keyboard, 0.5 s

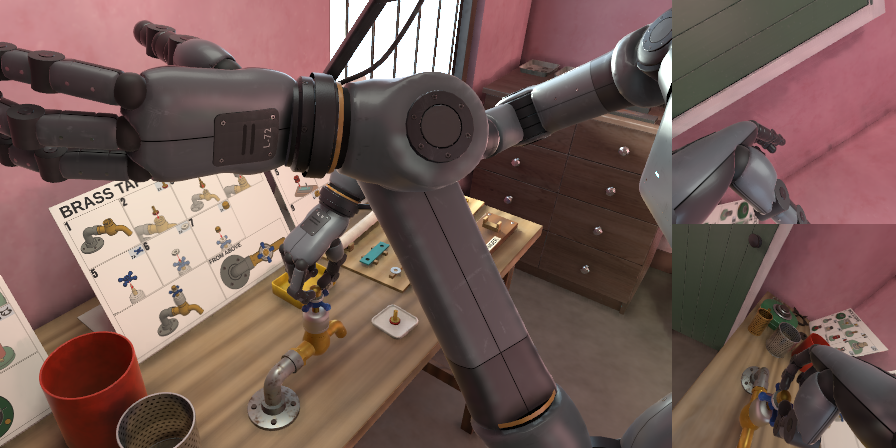R -31 548 638, 0 100 0, -79 0 -61, 4, tips 16 31 107, 25 59 109, 6 44 65, -13 41 58. L -158 96 333, -86 -17 49, 49 2 87, 96, tips 17 13 122, 29 -106 123, 6 -107 125, -18 -107 121. Base. Camera 721, 0 55 84, 100 0 0

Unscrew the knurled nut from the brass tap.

R> d1 f1 s3 q58 x4 middle 0 1 -1
